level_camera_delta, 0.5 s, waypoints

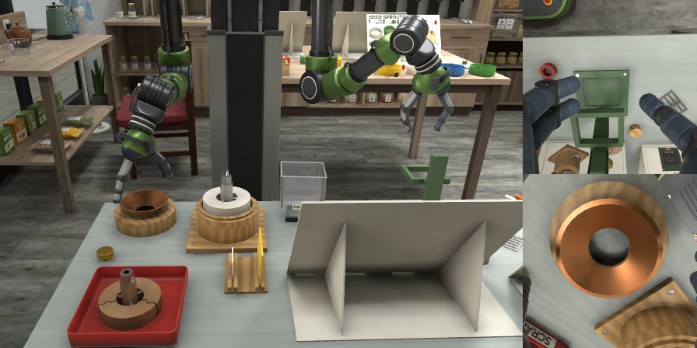R -290 514 1003, 0 100 0, 56 0 83, 126, tips 0 -83 141, 12 82 142, -12 82 142. L 427 374 1101, 0 100 0, 100 0 -7, 55, tips 0 37 145, 12 -35 146, -12 -36 146. Base. Camera 1356, 1 43 90, 100 -1 0

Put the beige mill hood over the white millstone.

R499523499499500500500t500501500i500500500m500500500 L500500500500500500501t500500500i500500500m500500500 B500500500
